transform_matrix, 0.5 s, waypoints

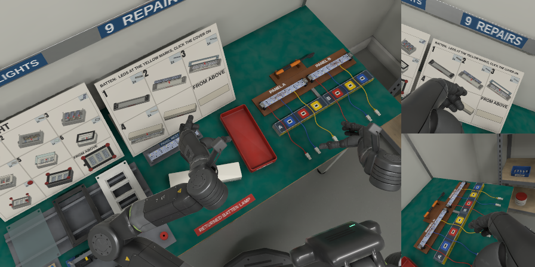R 443 -174 223, 51 53 -68, 52 -82 -25, 96, tips 15 -12 123, 21 106 124, 4 106 125, -13 107 122, -28 104 102. L 497 182 288, 58 -57 -58, -67 -74 5, 90, tips 15 12 123, 19 -105 124, 4 -80 121, -12 -86 122, -28 -96 106. Base. Camera 87 279 1191, 40 -8 -91, -18 -98 0
right matrix: 0.685 0.520 0.510 0.443 0.226 -0.817 0.531 -0.174 0.692 -0.249 -0.677 0.223; gripper: 0.096; thumb: 0.015 -0.012 0.123; index: 0.021 0.106 0.124; middle: 0.004 0.106 0.125; ring: -0.013 0.107 0.122; little: -0.028 0.104 0.102
left matrix: 0.452 -0.674 0.584 0.497 -0.361 -0.737 -0.572 0.182 0.816 0.048 -0.576 0.288; gripper: 0.090; thumb: 0.015 0.012 0.123; index: 0.019 -0.105 0.124; middle: 0.004 -0.080 0.121; ring: -0.012 -0.086 0.122; little: -0.028 -0.096 0.106
base: 0.000 0.000 0.000

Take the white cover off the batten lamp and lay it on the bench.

right matrix: 0.685 0.521 0.510 0.443 0.226 -0.817 0.531 -0.174 0.693 -0.248 -0.677 0.223
left matrix: 0.451 -0.674 0.585 0.498 -0.361 -0.737 -0.572 0.182 0.816 0.047 -0.576 0.288; gripper: 0.072; index: 0.016 -0.106 0.124; middle: 0.006 -0.044 0.074; ring: -0.010 -0.040 0.068; little: -0.021 -0.038 0.060
